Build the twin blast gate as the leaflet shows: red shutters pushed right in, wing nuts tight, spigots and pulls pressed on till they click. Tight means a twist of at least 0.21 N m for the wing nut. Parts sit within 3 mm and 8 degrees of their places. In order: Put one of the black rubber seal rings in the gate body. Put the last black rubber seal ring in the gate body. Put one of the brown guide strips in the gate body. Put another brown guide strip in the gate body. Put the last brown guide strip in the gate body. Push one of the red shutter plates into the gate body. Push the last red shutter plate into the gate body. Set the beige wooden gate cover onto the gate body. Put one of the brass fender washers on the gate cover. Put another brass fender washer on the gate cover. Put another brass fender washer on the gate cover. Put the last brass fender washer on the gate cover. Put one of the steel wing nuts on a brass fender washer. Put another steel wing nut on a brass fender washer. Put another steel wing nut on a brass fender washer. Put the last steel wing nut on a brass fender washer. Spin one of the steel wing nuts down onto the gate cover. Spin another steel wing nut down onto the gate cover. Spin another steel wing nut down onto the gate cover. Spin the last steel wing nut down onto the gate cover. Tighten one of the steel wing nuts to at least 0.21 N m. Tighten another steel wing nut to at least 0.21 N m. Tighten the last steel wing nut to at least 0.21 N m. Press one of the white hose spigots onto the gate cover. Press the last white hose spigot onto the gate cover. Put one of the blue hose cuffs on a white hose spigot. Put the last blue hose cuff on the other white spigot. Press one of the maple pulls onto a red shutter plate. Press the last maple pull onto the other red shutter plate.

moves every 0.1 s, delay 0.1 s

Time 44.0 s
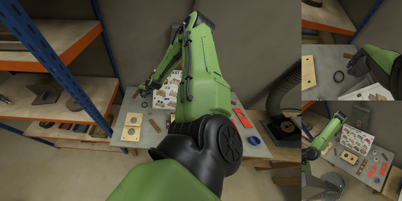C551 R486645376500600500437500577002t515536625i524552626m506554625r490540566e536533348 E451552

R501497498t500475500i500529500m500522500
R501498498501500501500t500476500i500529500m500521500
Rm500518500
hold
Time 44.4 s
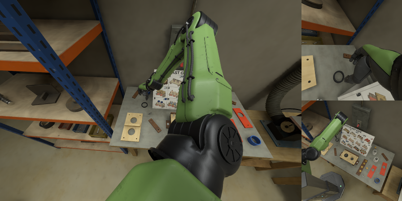C551 R486644375499600501437499577058t515509625i524584626m506581626r490540566e538533348 E451552

hold
hold
hold
R500502500e500503500
R500509500e500509500
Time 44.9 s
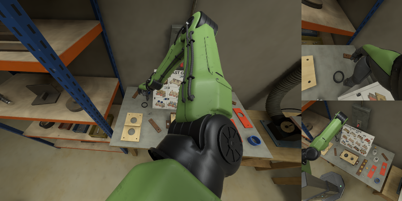C551 R486644375499600501437499577070t515504625i524589626m506589625r490540566e538533348 E451552

R500517500e499517500
R500524500e495521501
R499528500e490522502
R499527500e493523501
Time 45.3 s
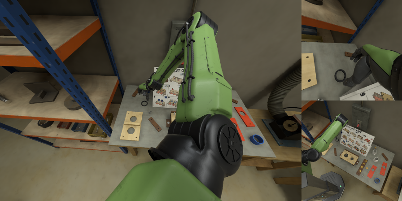C551 R486645375499600501437499577070t515504625i524589626m506589625r490540566e538533348 E451552

R499525500e496522501
R500524500e499522500
R500524500e499522500
R500523500e501522500
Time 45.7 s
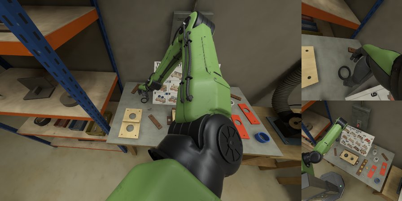C551 R486645375500600501437500578070t515504625i524589626m506589625r490540566e536533348 E451552

R500519500e506522499
R500511499e507516499
Re503506499
R500499500
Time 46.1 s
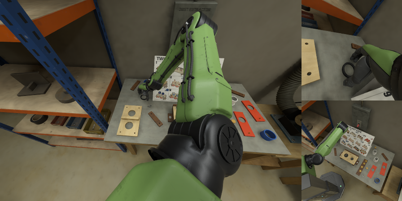C551 R486644375499600501437499577070t515504625i524589626m506589625r490540566e538533348 E451552

hold
hold
hold
Rt500504500i500496500m500495500
hold
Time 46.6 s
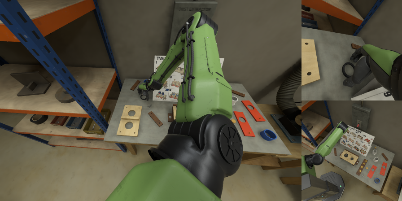C551 R486644375499600501437499577070t515504625i524589626m506589625r490540566e538533348 E451552

Rt500504500i500496500m500495500
Rt500503500i500496500m500495500
Rt500503500i500496500m500495500
Rt500503500i500496500m500495500
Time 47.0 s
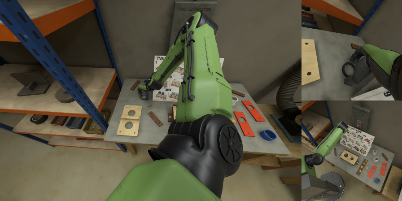C551 R486644375499600501437499577061t515508625i524584626m506583625r490540566e538533348 E451552

Rt500504500i500495500m500495500
Rt500504500i500495500m500495500
Rt500504500i500495500m500495500
Rt500504500i500494500m500495500
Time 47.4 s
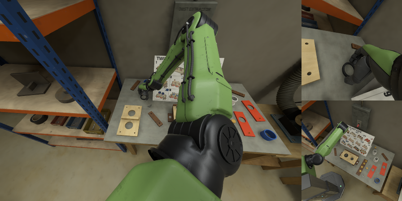C551 R486644375499600501437499577052t515512625i524580626m506578626r490540566e538533348 E451552

Rt500504500i500494500m500499500
Rt500500499i500499500m500499500
Rt500505499i500498499m500497499r500500499
Rt501506499m500496499r500500497
Rt501507500i500497500m500496499
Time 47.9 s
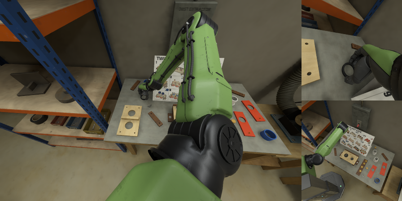C551 R486644375499600501437499577047t515513624i524575626m506575626r490540566e538533348 E451552

Rr500500497
Rt500507500i499496500r500500497
hold
Rr500501498
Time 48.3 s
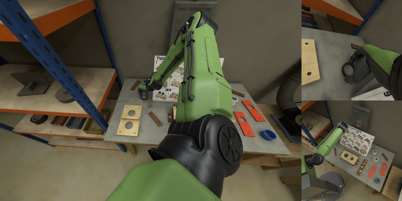C551 R486644375499600501437498577045t515514624i524575626m506574625r490540562e538533348 E451552

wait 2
Rt500504500i500498500m500498500
Rt500501500i500499500m500499500r500499500
Rt500499500i500501500m500501500
Rt500497500i500503500m500503500
Rt500496500i500504500m500504500
Rt500493500i500509500m500509500r500500502
Rt500496500m500509500r500500504
Rt500499500r500500504
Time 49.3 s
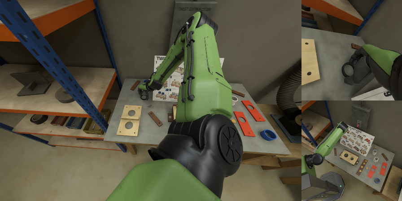C551 R486644375499600501437499577052t515511625i524578626m506577626r490540560e538533348 E451552

Rr500500504
hold
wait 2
R500501500
R500503500e500503500
